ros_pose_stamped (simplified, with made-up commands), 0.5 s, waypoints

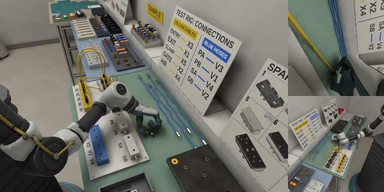R 331 -520 854, -42 -43 -80, 76 -65 -5, 9, tips 17 30 107, 18 64 108, 7 44 75, -10 40 66, -22 39 60. Base. Camera -165 -668 1480, 72 27 -64, 35 -94 0
pose: {position: {x: 0.3306, y: -0.5202, z: 0.8544}, orientation: {x: 0.859, y: 0.405, z: -0.295, w: 0.108}}
gripper: {position: 0.0092}
thumb: {thumb_x: 0.0172, thumb_y: 0.0298, thumb_z: 0.1066}
index: {index_x: 0.0177, index_y: 0.0644, index_z: 0.1078}
middle: {middle_x: 0.0067, middle_y: 0.0436, middle_z: 0.0745}
ring: {ring_x: -0.0101, ring_y: 0.0404, ring_z: 0.0664}
little: {little_x: -0.0216, little_y: 0.0393, little_z: 0.0597}
base: {forward: 0.0000, left: 0.0000, turn_left: 0.000}

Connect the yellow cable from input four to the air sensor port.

pose: {position: {x: 0.3310, y: -0.5198, z: 0.8488}, orientation: {x: 0.858, y: 0.405, z: -0.296, w: 0.108}}
thumb: {thumb_x: 0.0175, thumb_y: 0.0292, thumb_z: 0.1065}
index: {index_x: 0.0177, index_y: 0.0642, index_z: 0.1078}
middle: {middle_x: 0.0067, middle_y: 0.0436, middle_z: 0.0747}
little: {little_x: -0.0217, little_y: 0.0393, little_z: 0.0593}
base: {forward: -0.0001, left: -0.0001, turn_left: 0.000}
